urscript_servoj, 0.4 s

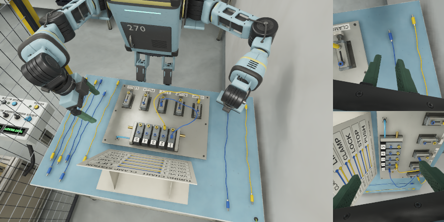R joints 116 10 -78 40 105 -98 -69, 622 -84 338, -9 36 -93, -97 -24 1, 110. L joints 119 58 -113 86 97 -104 1, 434 456 178, -42 19 -89, 43 90 0, 28. Torso joints 470. Base. Camera 944 226 911, -51 -7 -86, -15 99 1
servoj([2.0250, 0.1715, -1.3528, 0.6894, 1.8385, -1.7155, -1.2123]) # right
rq_move(0) # right
servoj([2.0768, 1.0109, -1.9737, 1.4971, 1.7008, -1.8196, 0.0106]) # left
rq_move(189) # left
set_torso([0.470])
set_base([0.000, 0.000, 0.0000])

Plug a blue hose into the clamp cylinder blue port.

servoj([2.0227, 0.1704, -1.3536, 0.6868, 1.8382, -1.7147, -1.2146]) # right
servoj([1.9409, 0.9956, -2.0313, 1.3060, 1.7856, -1.8369, 0.0861]) # left
set_base([0.000, 0.000, -0.0001])
